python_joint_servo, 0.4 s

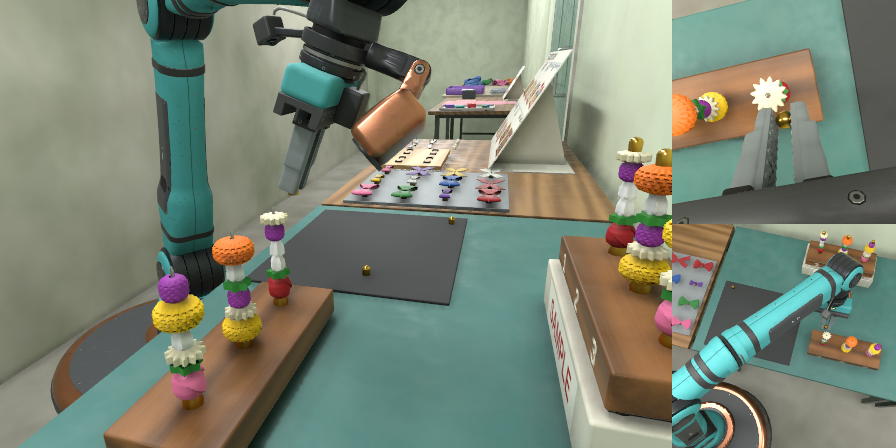R joints 47 10 87 -13 100 -38, 459 -494 185, -37 6 -93, 16 99 0, 12. Camera 582 -982 301, -15 93 -32, 99 15 -4
arm.servo_j([0.812, 0.171, 1.523, -0.234, 1.748, -0.658])
arm.gripper.move(0.012)

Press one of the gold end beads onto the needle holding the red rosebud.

arm.servo_j([0.832, 0.163, 1.537, -0.238, 1.738, -0.676])
arm.gripper.move(0.006)
